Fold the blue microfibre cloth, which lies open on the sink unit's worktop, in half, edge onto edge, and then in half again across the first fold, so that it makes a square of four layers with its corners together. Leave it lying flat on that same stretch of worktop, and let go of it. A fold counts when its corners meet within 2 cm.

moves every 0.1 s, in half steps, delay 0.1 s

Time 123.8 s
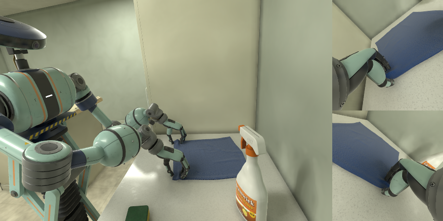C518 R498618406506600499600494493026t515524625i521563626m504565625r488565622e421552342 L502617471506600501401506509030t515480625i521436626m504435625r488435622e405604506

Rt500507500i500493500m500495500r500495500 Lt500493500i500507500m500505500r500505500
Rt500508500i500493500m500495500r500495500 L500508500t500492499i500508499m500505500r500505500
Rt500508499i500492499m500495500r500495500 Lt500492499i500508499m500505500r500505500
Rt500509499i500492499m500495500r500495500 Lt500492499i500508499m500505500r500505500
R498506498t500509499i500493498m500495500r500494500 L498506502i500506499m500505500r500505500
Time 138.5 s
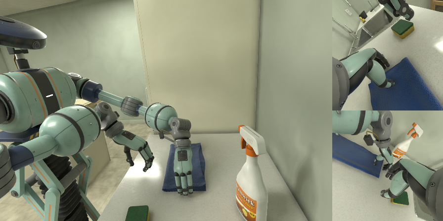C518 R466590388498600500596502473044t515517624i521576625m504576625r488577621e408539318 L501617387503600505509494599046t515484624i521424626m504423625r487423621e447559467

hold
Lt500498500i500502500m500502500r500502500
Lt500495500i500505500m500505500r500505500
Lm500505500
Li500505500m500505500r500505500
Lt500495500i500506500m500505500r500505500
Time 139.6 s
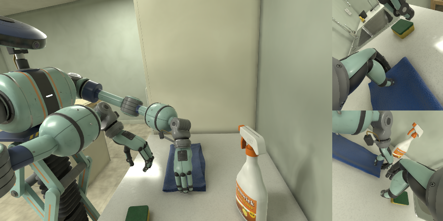C518 R466591388498600500596502473044t515517624i521576625m504576625r488577621e408539318 L501617387503600506509494599028t515480625i521437626m504436626r487436621e447559467

L490502504t500493500i500506500m500505500r500505500
Lt500497500i500506500m500506500r500505500
Li500507500m500506500r500505500
Lt500498499i500507499m500506499r500505500
Li500508499m500506500r500505500
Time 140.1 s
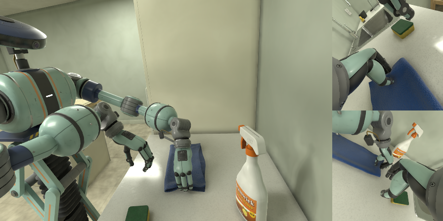C518 R466591388498600500596502473044t515517624i521576625m504576625r488577621e408539318 L501617387503600506509494599018t515478625i521447626m504445625r487444622e447558467

Li500507499m500505500r500505500
Lm500505500r500505500
Lt500495500i500501500m500501500r500506500
Lt501482497i499507498m500504498
Lt503470492i498513494m501507496
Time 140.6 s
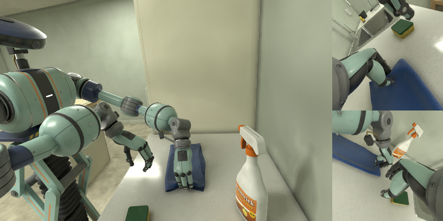C518 R466591388498600500596502473044t515517624i521576625m504576625r488577621e408539318 L501617387503600506509494599009t514476624i521453625m504451625r487452622e447559467

Lt504463486i497519490m501510494
Lm501509496
Li497515492
Lt504467487m499508497
Lt504466486
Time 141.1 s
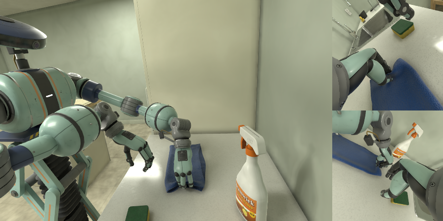C518 R466591388498600500596502473044t515517624i521576625m504576625r488577621e408539318 L501617387503600506509494599001t514471624i521455624m507455624r487453622e447559467

L492490499498500500500i498517491m498508496
L489478494496500501500e501478469
L487460484492500501500i498517491e505468473
L488440476490498502500t505466486e506458475
L485426470488500502500e509450468
L484416468487502504500e507444460
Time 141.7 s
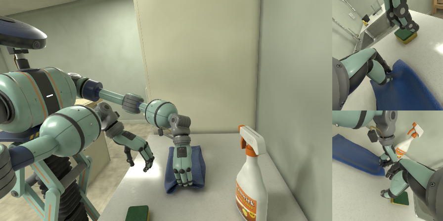C518 R466591388498600501596502473044t515517624i521576625m504576625r488577621e408539318 L500609382502600500509500600001t514470624i521454624m503455624r487453622e450551468

L487416470485504509500t505466486e500444451
L487424472484504511500e496452444
L488434478486504511500e490460441
L489444484489504508500
L486462492493504505500
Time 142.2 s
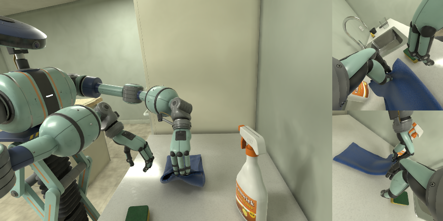C518 R466591388498600501596502473044t515517624i521576625m504576625r488577621e408539318 L499590373493599487512513598000t514469624i521453624m503455625r487453622e451540463

L486484500
hold
hold
hold
hold
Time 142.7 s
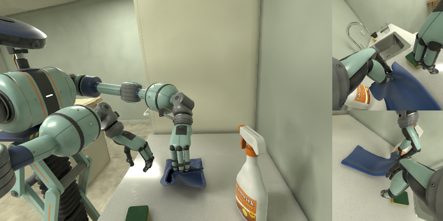C518 R466591388498600501596502473044t515517624i521576625m504576625r488577621e408539318 L498587372491598485513516598000t515469624i521453624m503455625r487453622e450539461

hold
L487494506
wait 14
L490498510
L495502527498500500500
L500508549499502504500
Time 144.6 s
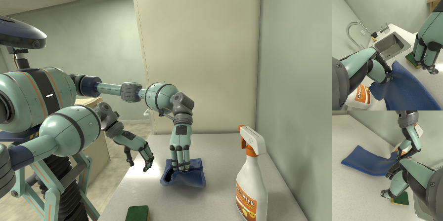C518 R466591388498600501596502473044t515517624i521576625m504576625r488577621e408539318 L498587372491598485513516598000t515469624i521453624m503455625r487453622e451540463

L505514566497502507500
L507518578497502507500
L508522584497502507500
L508524582497502509500
L503526579497502509500
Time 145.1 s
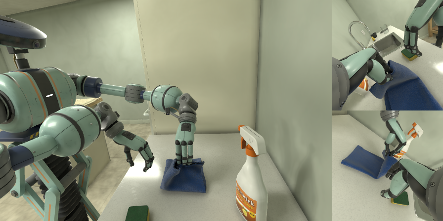C518 R466591388498600501596502473044t515517624i521576625m504576625r488577621e408539318 L503592390485597483514519597000t515469624i521453624m503455625r487453622e453546475

L498528573495502507500
L495528564495502505500
L493524554497500505500
L491518542496500503500
L489512530e502498473
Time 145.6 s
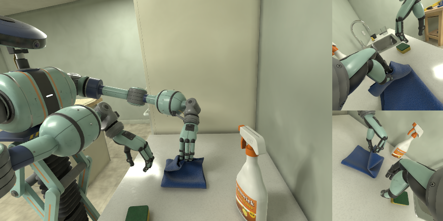C518 R466591388498600501596502473044t515517624i521576625m504576625r488577621e408539318 L505600406479595479514524596000t515469624i521453625m503455625r487453622e452552483

L489504518500500500500e502490465
hold
hold
hold
L486496502500500500500
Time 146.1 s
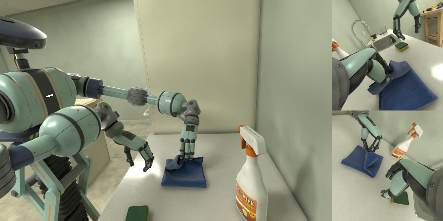C518 R466591388498600501596502473044t515517624i521576625m504576625r488577621e408539318 L505602408478595478514525596000t515469624i521453624m503455625r487453622e452551485

hold
hold
L489496504
hold
hold
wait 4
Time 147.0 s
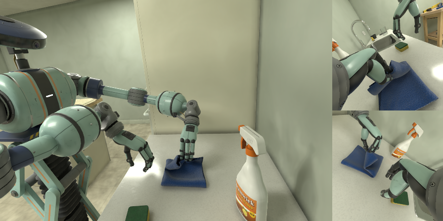C518 R466591388498600501596502473044t515517624i521576625m504576625r488577621e408539318 L505602408478595478514525596000t515469624i521453624m503455625r487453622e452551485

hold
hold
hold
hold
hold
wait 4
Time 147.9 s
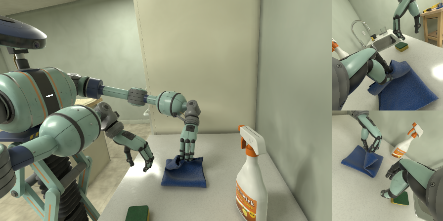C518 R466591388498600501596502473044t515517624i521576625m504576625r488577621e408539318 L505602408478595478514525596000t515469624i521453624m503455625r487453622e452551485

hold
L491500516
L493504530
L493510540
L493512540
L492518534
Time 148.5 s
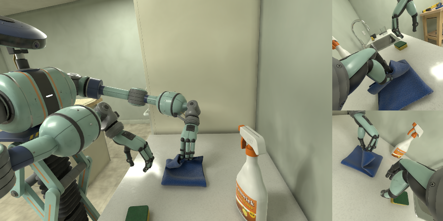C518 R466591388498600501596502473044t515517624i521576625m504576625r488577621e408539318 L506604414478595478514525596000t515469624i521453624m503455625r487453622e452553488

L490522524
L486520515
L485514509
L485506507
hold
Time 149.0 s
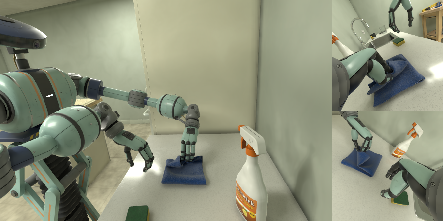C518 R466591388498600501596502473044t515517624i521576625m504576625r488577621e408539318 L507610418478595478514525596000t515469624i521453624m503455625r487453622e451555488

L487496504
hold
hold
hold
hold
